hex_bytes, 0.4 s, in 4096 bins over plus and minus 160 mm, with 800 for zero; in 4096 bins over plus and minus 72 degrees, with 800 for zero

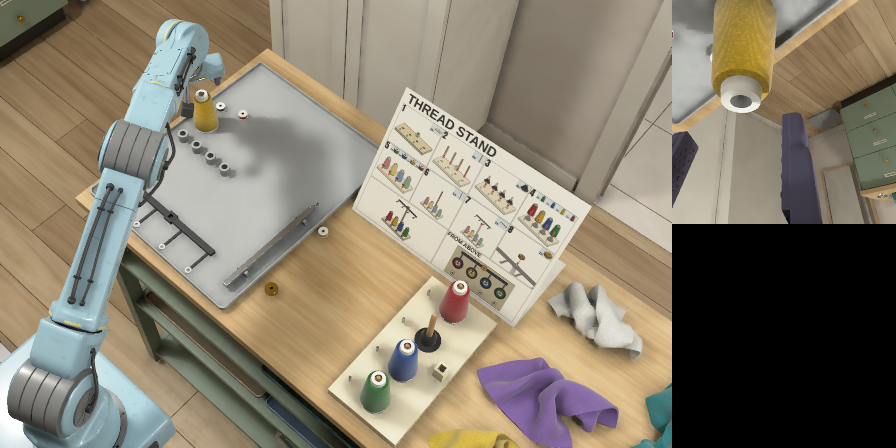R -289 1325 1191, -10 95 29, -95 0 -33, 58. Base. Camera 1464, 2 84 54, 100 -2 0

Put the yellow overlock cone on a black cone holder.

80D801828800800800302800800800
